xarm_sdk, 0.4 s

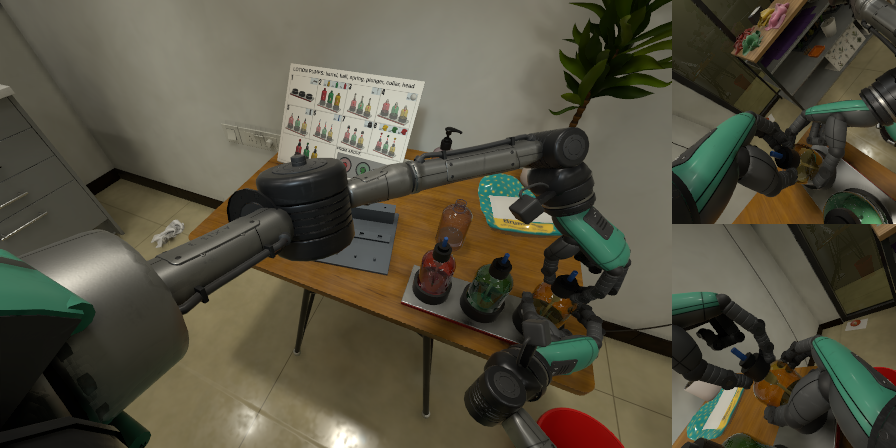R 509 -151 838, 96 11 -26, 11 -99 0, 54, tips 15 7 125, 24 76 125, 7 78 125, -10 43 56, -22 41 51. L 512 -145 888, 0 -3 -100, 31 95 -2, 22, tips 14 -27 124, 23 -65 126, 6 -63 125, -10 -43 56, -21 -42 51. Base. Head 27 39. Camera 128 39 1304, 61 35 -71, 45 -89 -5
right.set_servo_cartesian([509.2, -151.0, 837.8, -179.8, -75.2, 6.1])
right.set_gripper_position(482)
right.move_thumb(14.9, 7.5, 124.5)
right.move_index(24.4, 76.2, 125.2)
right.move_middle(6.7, 77.6, 125.3)
right.move_ring(-10.2, 42.6, 56.2)
right.move_little(-21.8, 41.5, 51.3)
left.set_servo_cartesian([512.3, -145.5, 888.4, -178.6, 0.5, 161.8])
left.set_gripper_position(198)
left.move_thumb(14.4, -26.6, 124.1)
left.move_index(23.4, -64.8, 125.6)
left.move_middle(6.3, -63.3, 125.4)
left.move_ring(-10.0, -43.0, 55.6)
left.move_little(-21.5, -41.5, 50.9)
base.move(0.0, 0.0, 0.0)
head.move(26.9, 38.9)

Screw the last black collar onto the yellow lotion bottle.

right.set_servo_cartesian([508.4, -152.2, 837.2, -179.3, -75.1, 5.6])
right.set_gripper_position(352)
right.move_thumb(16.4, 23.5, 123.5)
right.move_index(23.7, 71.5, 124.6)
right.move_middle(6.3, 71.2, 124.1)
right.move_ring(-10.6, 42.2, 55.7)
right.move_little(-21.1, 40.6, 52.1)
left.set_servo_cartesian([512.3, -145.1, 889.0, -178.8, 0.5, 161.9])
left.set_gripper_position(226)
left.move_thumb(14.5, -24.2, 124.0)
left.move_index(23.6, -65.7, 125.4)
left.move_middle(6.3, -64.2, 125.3)
left.move_ring(-10.1, -43.3, 55.3)
left.move_little(-21.1, -41.5, 51.0)
base.move(0.0, -0.1, 0.0)
